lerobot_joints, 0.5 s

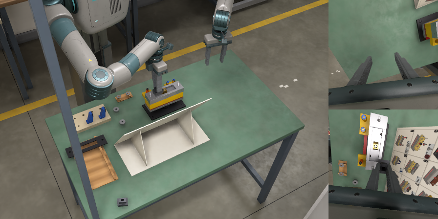R joints 79 12 -96 119 -111 92 29, 453 29 196, 13 -3 -99, 97 -19 13, 19. L joints 92 65 -112 119 81 -72 -149, 490 375 187, -1 -1 -100, -41 -91 1, 68. Torso joints 898. Base. Camera 1385 -772 1506, -47 43 -77, 66 76 2
{"right_j1.pos": 78.6, "right_j2.pos": 12.0, "right_j3.pos": -96.4, "right_j4.pos": 118.8, "right_j5.pos": -110.8, "right_j6.pos": 91.5, "right_j7.pos": 28.7, "right_grip.pos": 15, "left_j1.pos": 91.9, "left_j2.pos": 65.3, "left_j3.pos": -112.1, "left_j4.pos": 118.9, "left_j5.pos": 80.7, "left_j6.pos": -71.8, "left_j7.pos": -149.0, "left_grip.pos": 53, "t1.pos": 897.9, "forward.pos": 0.0, "left.pos": 0.0, "turn_left.pos": 0.0}

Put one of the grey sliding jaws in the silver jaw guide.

{"right_j1.pos": 74.5, "right_j2.pos": 7.8, "right_j3.pos": -99.6, "right_j4.pos": 117.2, "right_j5.pos": -115.8, "right_j6.pos": 91.4, "right_j7.pos": 33.4, "right_grip.pos": 0, "left_j1.pos": 91.9, "left_j2.pos": 65.2, "left_j3.pos": -112.1, "left_j4.pos": 119.0, "left_j5.pos": 80.7, "left_j6.pos": -71.8, "left_j7.pos": -148.9, "left_grip.pos": 53, "t1.pos": 898.0, "forward.pos": 0.0, "left.pos": 0.0, "turn_left.pos": 0.0}
